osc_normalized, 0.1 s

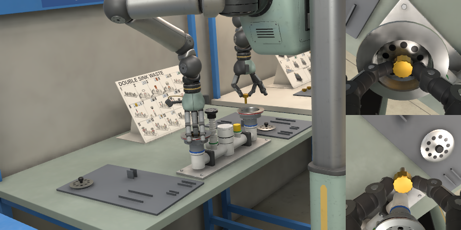R 433 -327 178, 1 0 -100, -69 -72 0, 19, tips 0 -20 144, 23 79 145, 0 17 146, -23 80 145. L 336 140 147, -1 0 -100, 62 -78 -1, 19, tips 0 18 144, 23 -79 144, 0 -18 146, -23 -79 145. Base. Camera -706 1397 641, 65 -72 -25, -75 -65 -9

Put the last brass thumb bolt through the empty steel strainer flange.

[-0.045, 0.054, 0.033, 0.013, 0.005, 0.229, 0.93, 0.000, 0.000, 0.000, 0.000, 0.000, 0.000, 0.000, 0.000, 0.000, 0.000, 0.000, 0.000, 0.000, 0.000, 0.000, 0.003, 0.002, -0.331, 0.94, 0.000, 0.000, 0.000, 0.000, 0.000, 0.000, 0.000, 0.000, 0.000, 0.000, 0.000, 0.000, 0.000, 0.000, 0.000]
